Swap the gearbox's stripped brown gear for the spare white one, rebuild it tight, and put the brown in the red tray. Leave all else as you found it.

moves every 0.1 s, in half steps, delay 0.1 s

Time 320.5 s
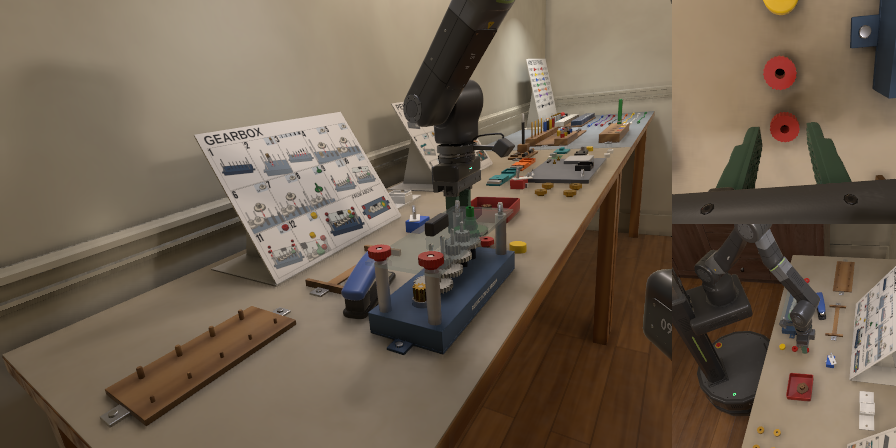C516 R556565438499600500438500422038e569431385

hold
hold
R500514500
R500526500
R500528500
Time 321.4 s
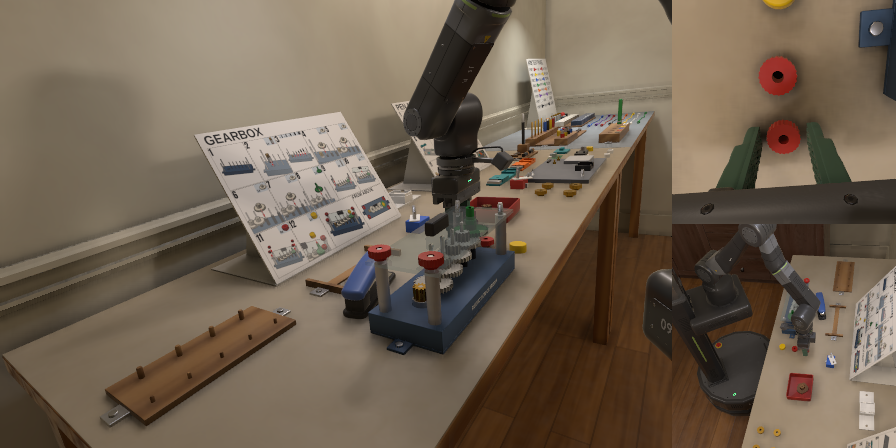C516 R556571438499600500438500422038e567434388

R502500498500500500478
hold
hold
hold
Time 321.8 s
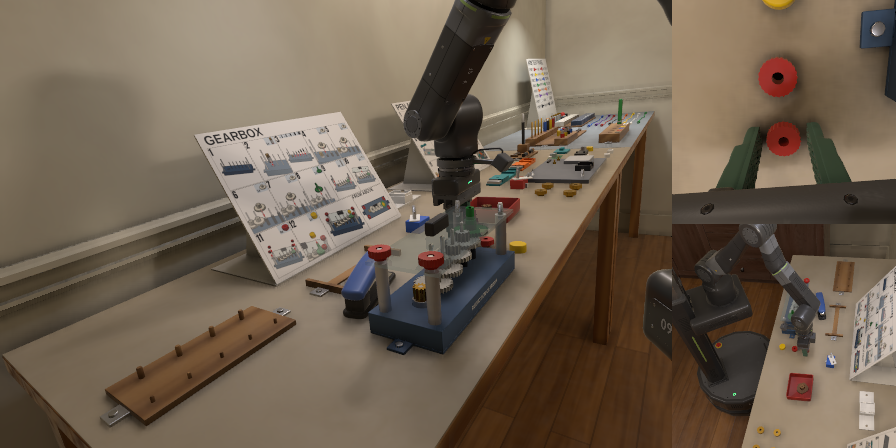C516 R556571438499600500438500422036e567435388

hold
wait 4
R502476498502494500500
R502452498502482500500
R500432496500450500500
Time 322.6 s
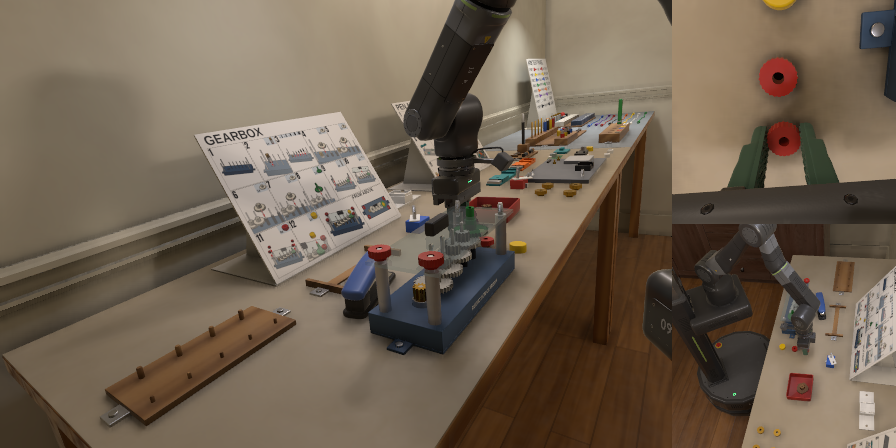C516 R556570438500600500439500421026e568433387

R500424496500420498500
R499420492500404500500
R499422486500400500500
R495424476500400500500
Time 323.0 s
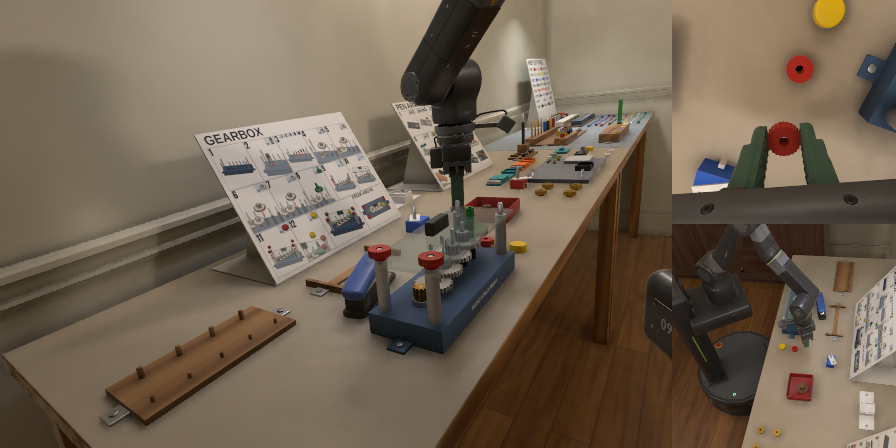C516 R555554437500600501487500401026e573425379

R493428469500400498500
R489436457500400498500
R486446447500400500500
R485460435500400500500
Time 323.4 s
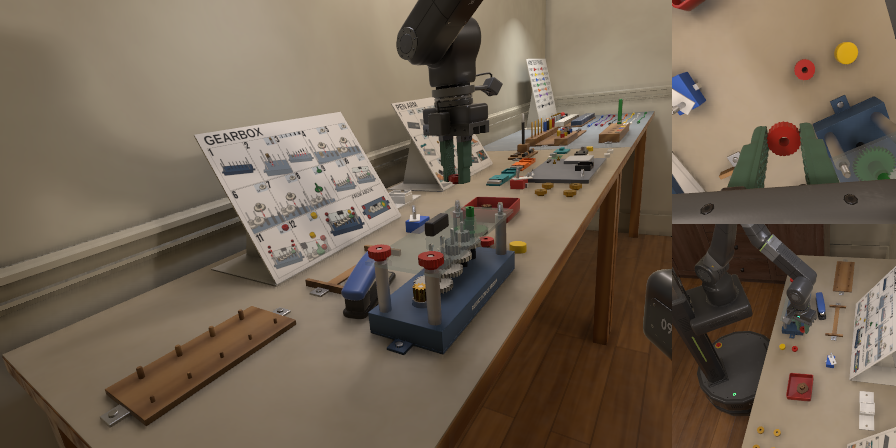C516 R554539431500600500557500418026e577416367

R484476429500400500500
R483498431500400500500
R486518441500404500500
R490536463500414500500
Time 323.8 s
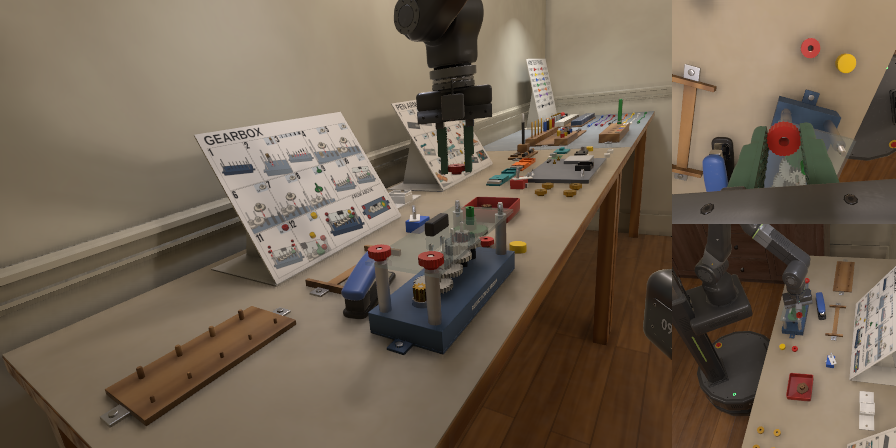C516 R550534417500600501598500479026e579411356

R496544480500428500500
R499530492498458500500
hold
R500498498500498500500
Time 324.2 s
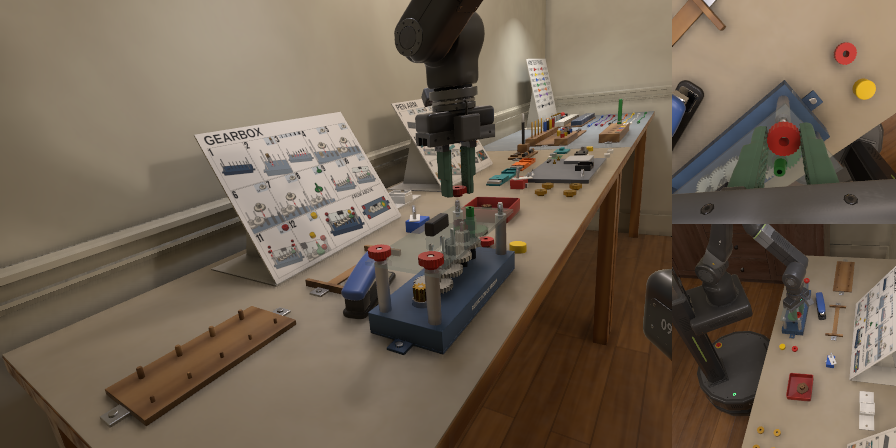C516 R549541411500600500596500529026e576412357

hold
R502500498
R502502498
R500502498
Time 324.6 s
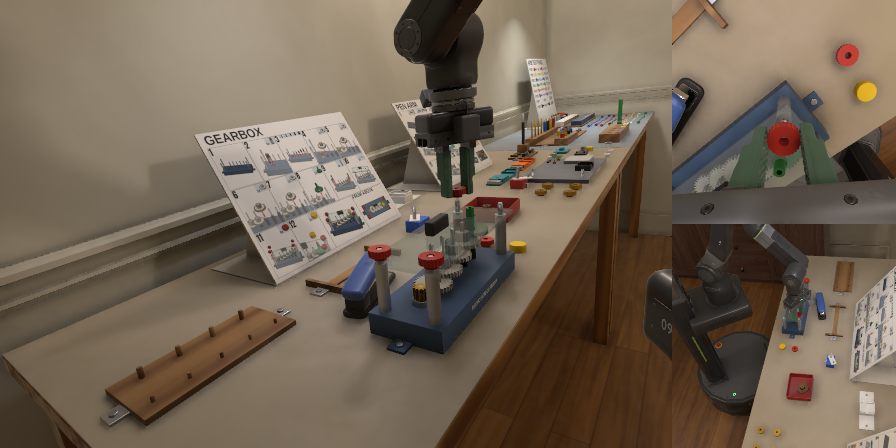C516 R549541411500600500595500530026e576412357

R500506498
R500508498
R502510498
R502510498
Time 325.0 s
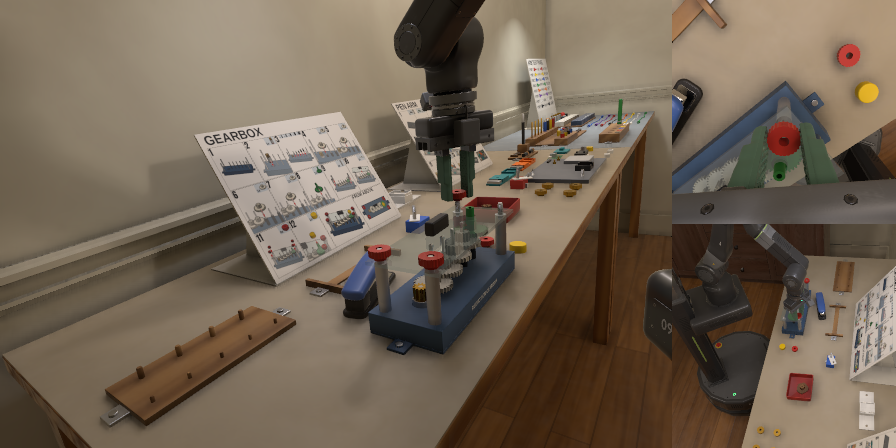C516 R549543411500600500595500530026e575413358

R502510498
R500508498
hold
hold
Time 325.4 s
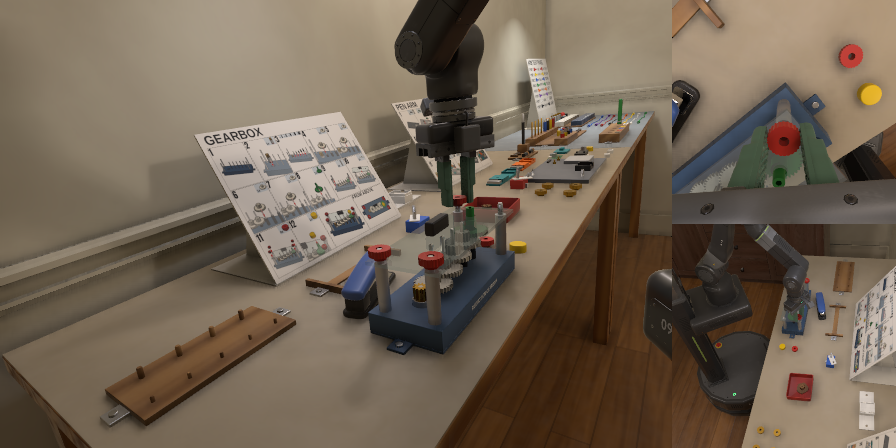C516 R549545411500600500595500530026e574414359

R502500498500548500500
R502500498500598500500
R502500498500618500500
R502500498500620500500
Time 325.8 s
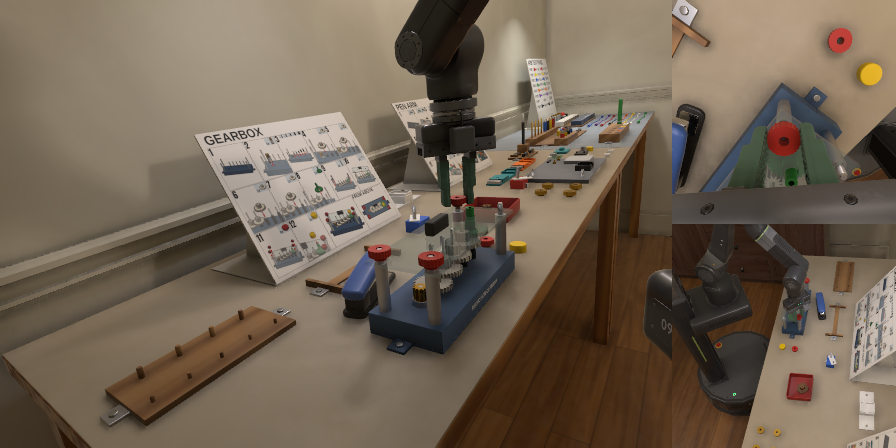C516 R549545411500600500600500496026e574414359

R502500498500620500500
R502500498500620500500
R502500498500620500500
R502500498500620500500
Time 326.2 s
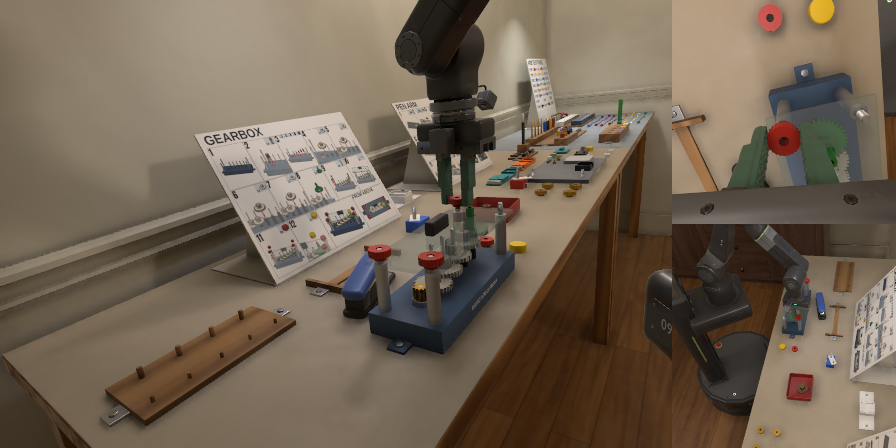C516 R549545411500600500560500420026e574414359

R502500498500620500500
R502500498500620500500
R502500498500620500500
R502500498500620500500
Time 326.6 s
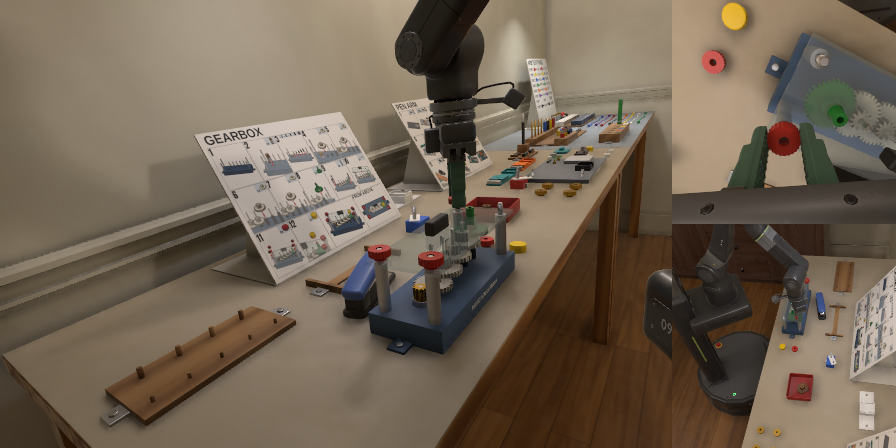C516 R549545411500600500475500403026e574414359

R502500498500620500500
R502500498500620500500
R502500498500620500500
R502500498500620500500
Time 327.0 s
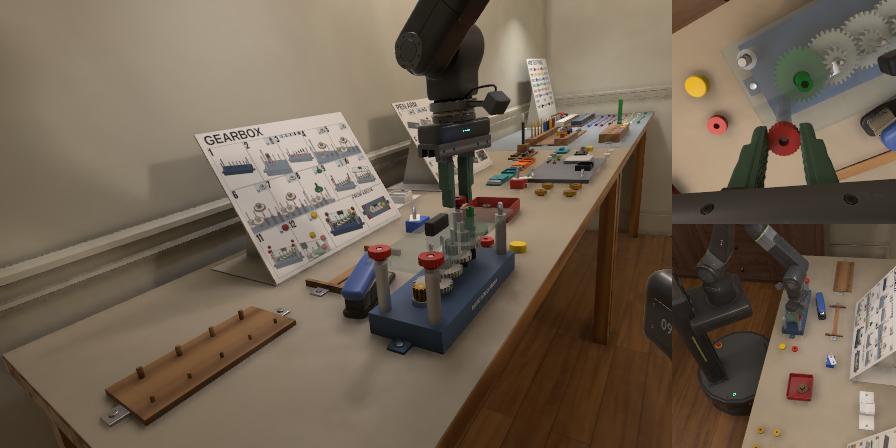C516 R549545412500600500409500459026e574414359

R502500498500620500500
R502500498500620500500
R502500498500620500500
R502500498500620500500
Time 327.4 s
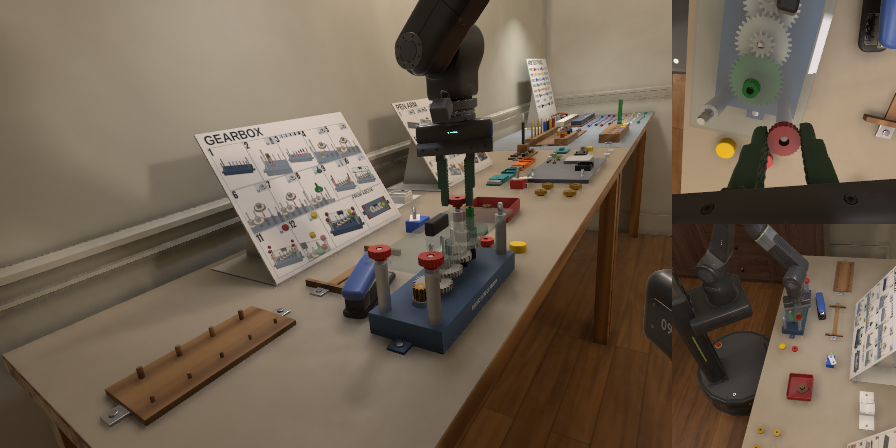C516 R549545412500600500411500545026e574414359

R502500498500620500500
R502500498500620500500
R502500498500620500500
R502502498500612500514
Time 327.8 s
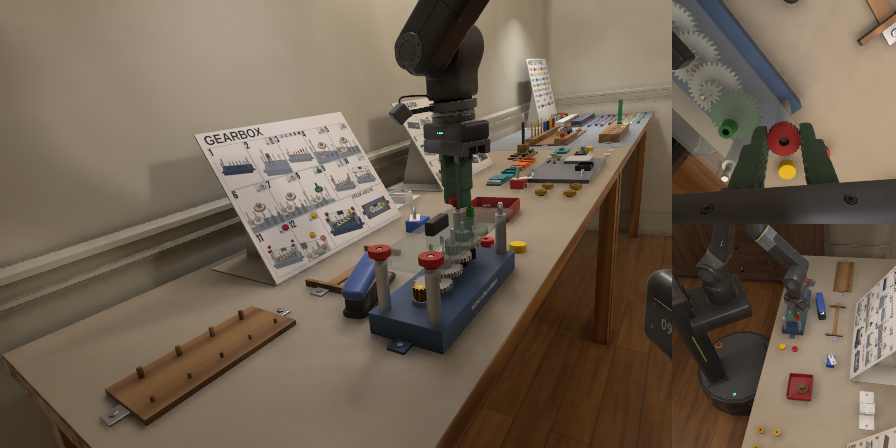C516 R549545411500600500478500598026e574414359

R502500498500576500510
R502500498500536500500
R500500500502512500500
hold
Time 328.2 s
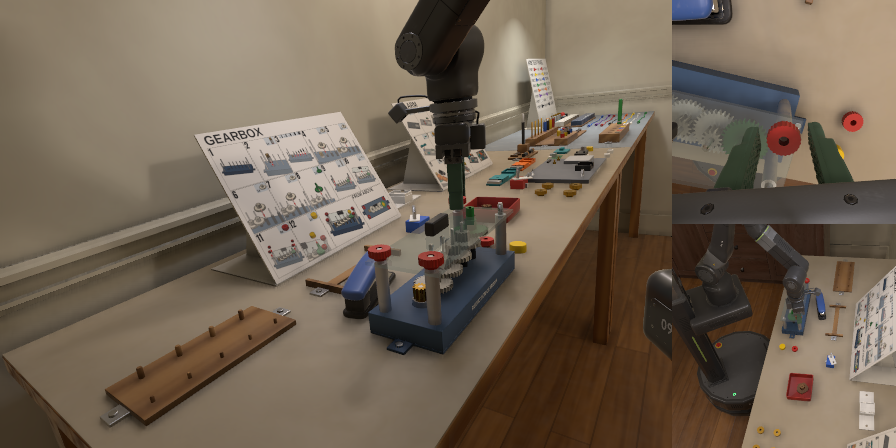C516 R549546411500600500535500594040e574414360

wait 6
R502498498
hold
hold
R502498498500452500500
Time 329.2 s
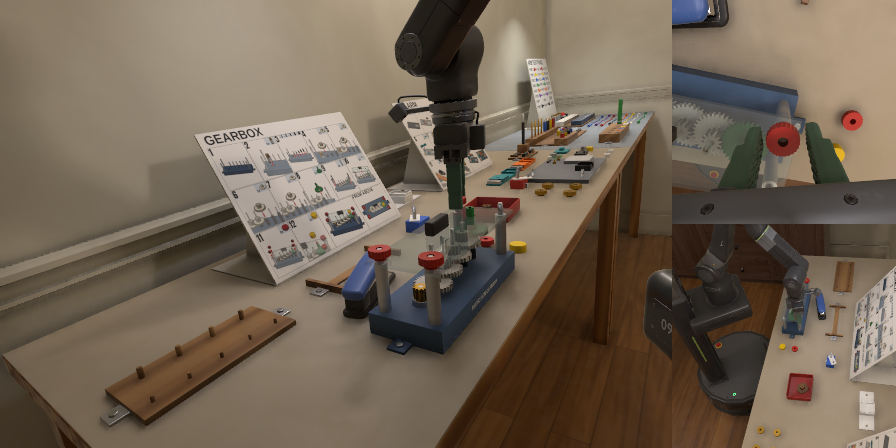C516 R549545412500600501536499593036e574414359

R502498498500402500500
R502498498500382500500
R500498498500380500500
R500500498500380500500
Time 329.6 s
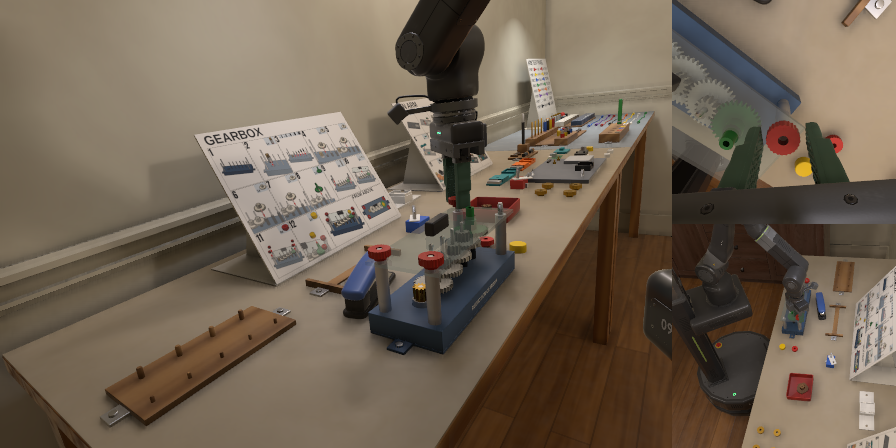C516 R549545412500600501480499598036e574414359

R500500498500380500500
R502498498500380500500
R502498498500380500500
R502498498500380500500
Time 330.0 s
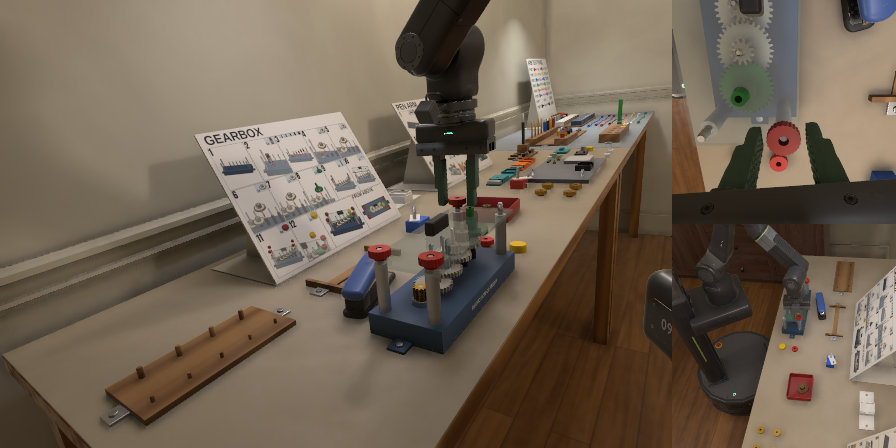C516 R549545412500600500411500546036e574414359

R502498498500380500500
R500498498500380500500
R500498498502380500500
R502500498502380500500
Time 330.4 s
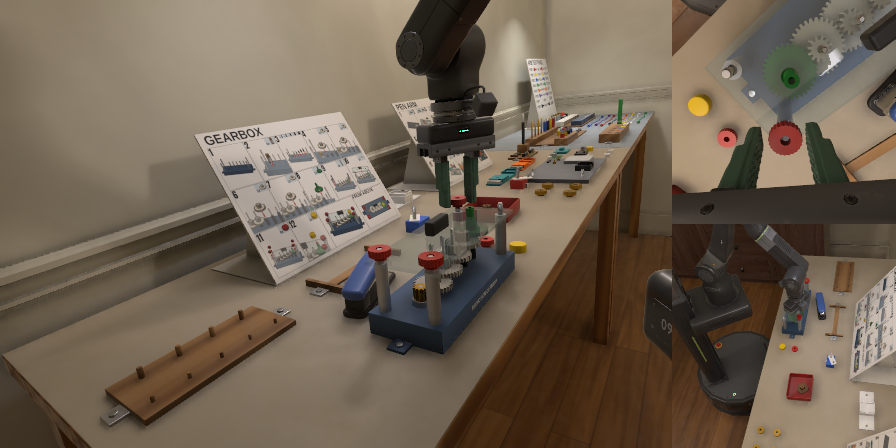C516 R549545412499600500408500460036e574414360

R502498496500380498500
R500498498500382498500
R500498498500380500500
R502500498500380500500
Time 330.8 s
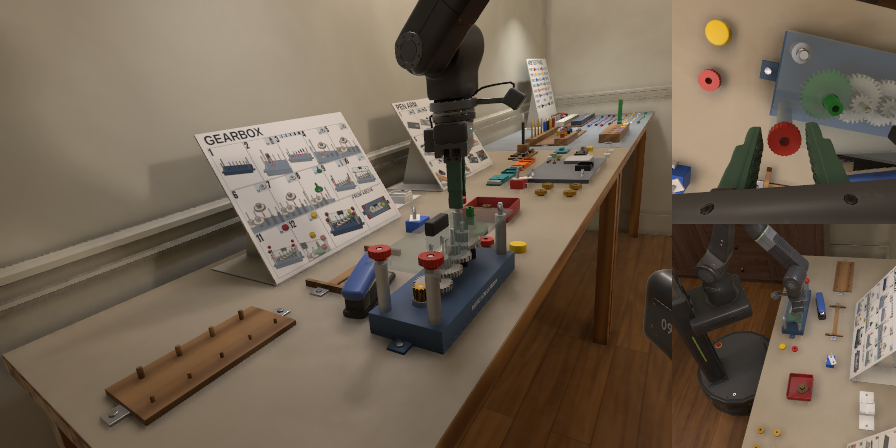C516 R549545412500600500473500404036e574414359

R502498498500380500500
R500498498500380500500
R500498498502380500500
R502500498502380500500
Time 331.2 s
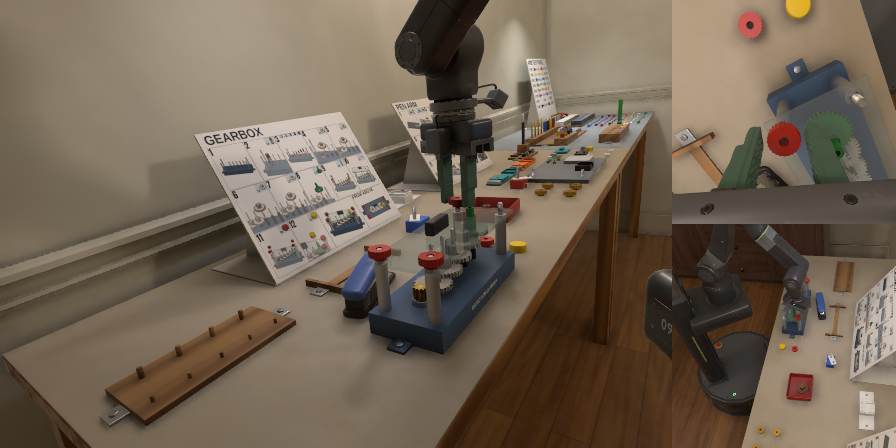C516 R549545412500600500558500419036e574414359

R502498498500380500500
R502498498500380500500
R500498498500388500480
R500498498500424500500
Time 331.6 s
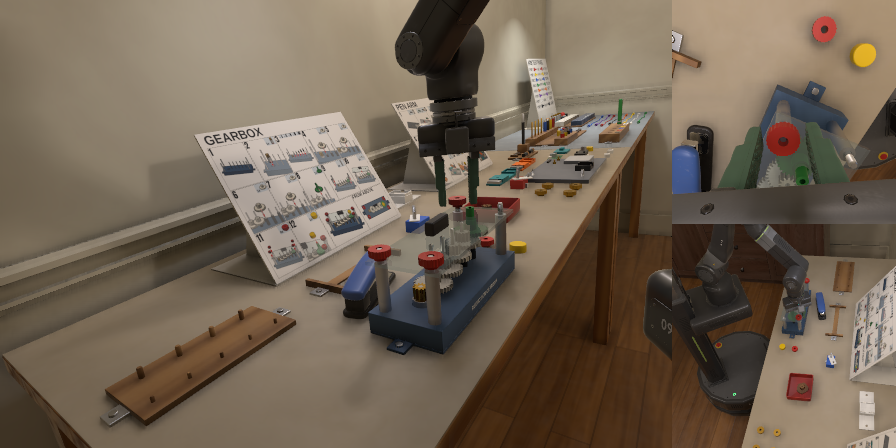C516 R549545412500600500600500495036e574414359

R500498498500464500500
R502500498
hold
R502500498500500500500
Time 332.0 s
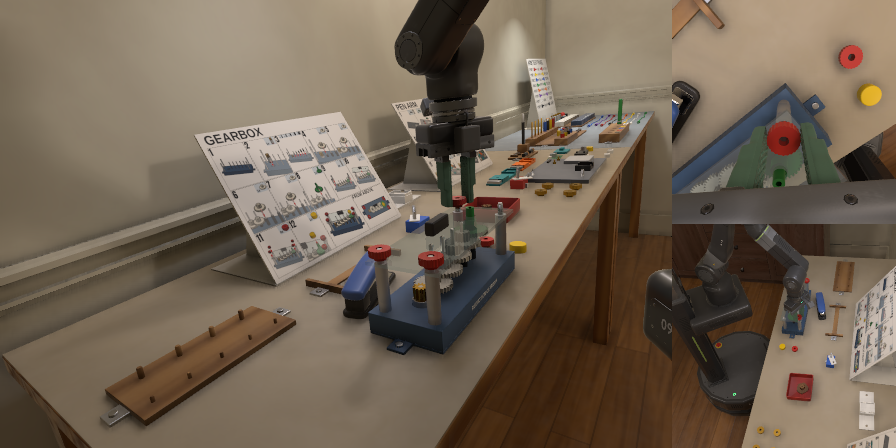C516 R549545412500600500595500530027e574414359

hold
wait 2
R502500498500550500500
R502500498500598500500
R502500498500618500500
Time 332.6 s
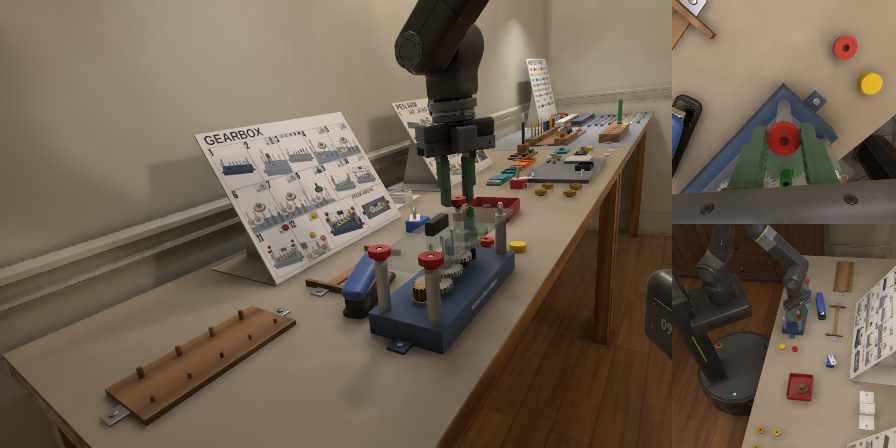C516 R549545412500600500600500506026e574414359

R502500498500620500500
R502500498500620500500
R502500498500620500500
R502500498500620500500
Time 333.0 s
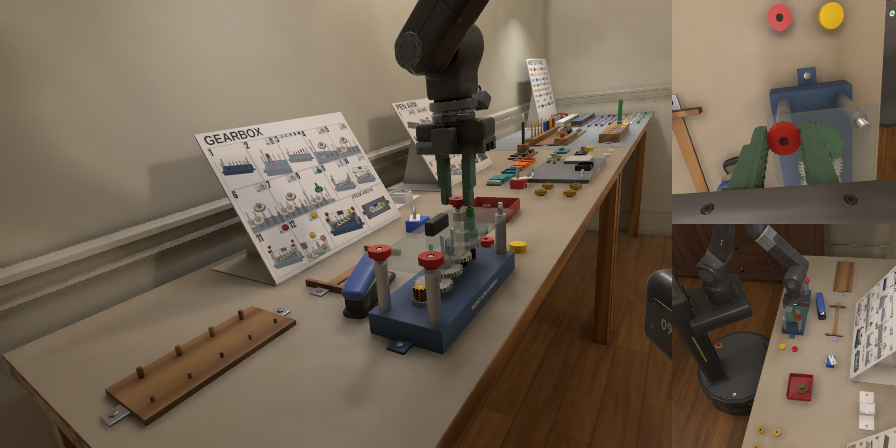C516 R549545412500600500568500427026e574414359

R502500498500620500500
R502500498500620500500
R502500498500620500500
R502500498500620500500
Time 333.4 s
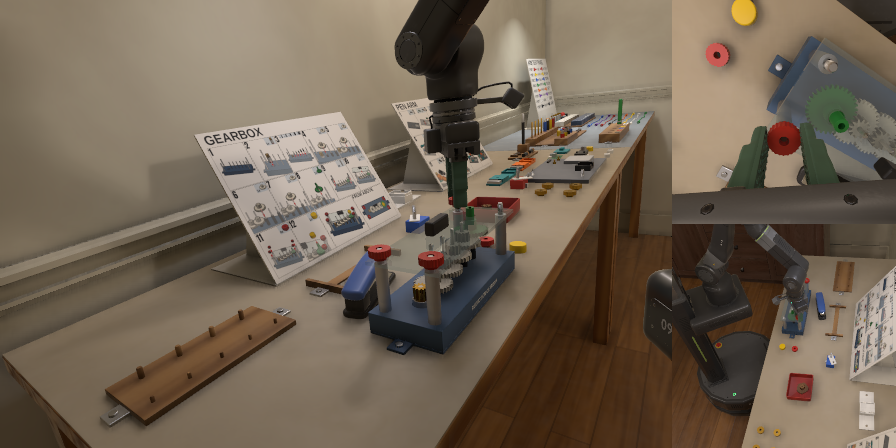C516 R549545411500600500486500401026e574414359

R502500500500620500500
R502500500500620500500
R502500500502620500500
R502500500502620500500
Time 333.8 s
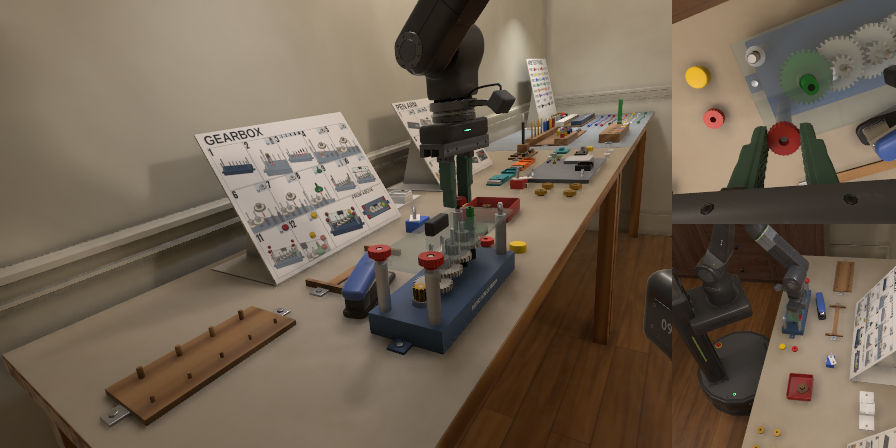C516 R549545411500600500414500449026e574414359

R502500500500620500500
R502500500500620500500
R502500500500620500500
R502500500500620500500
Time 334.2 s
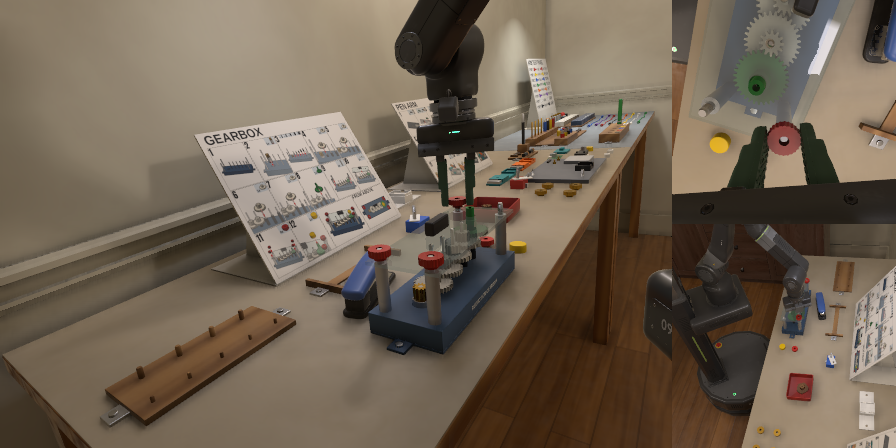C516 R549545411500600500406500535026e574414359

R502500500500620500500
R502500500500620500500
R502500500500620500500
R502500500500620500500
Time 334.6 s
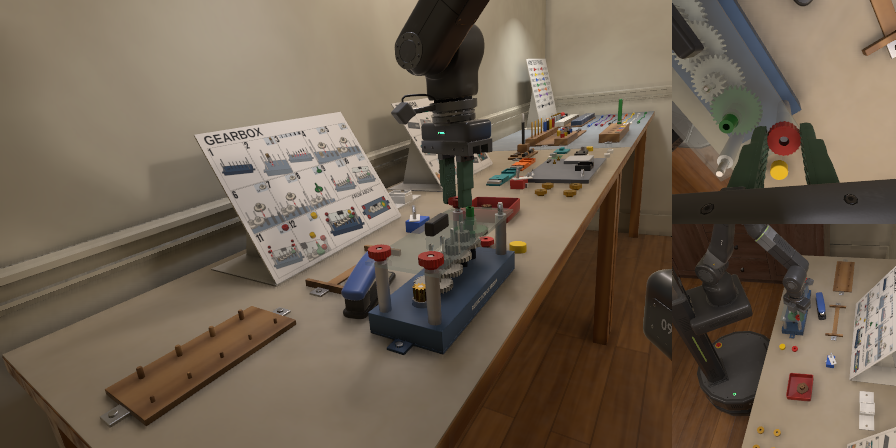C516 R549545411500600500468500595026e574414360

R502500500500612500515
R502500500500576500510
R502500498500536500500
R502500498500512500500
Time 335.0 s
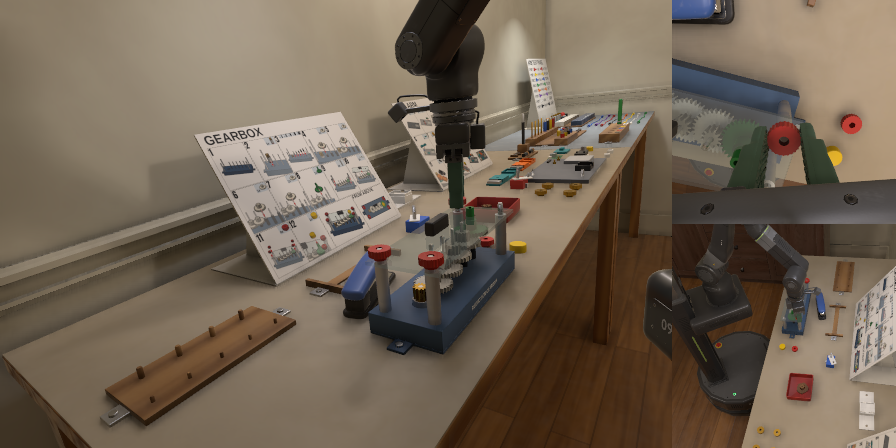C516 R549545412500600500534500594028e574414359

hold
hold
hold
R502498498
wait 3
R500498498500450500500
